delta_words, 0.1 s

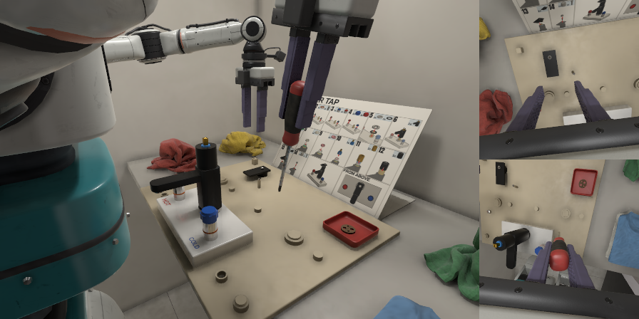R 85 80 389, -11 98 18, 52 21 -83, 29. L 39 182 747, -1 100 0, 53 0 -85, 61. Base. Camera 382, -1 36 93, 100 2 0

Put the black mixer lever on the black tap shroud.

R right 0 close 28 L right 14 down 27 away 21 tipaway 0 B500500500
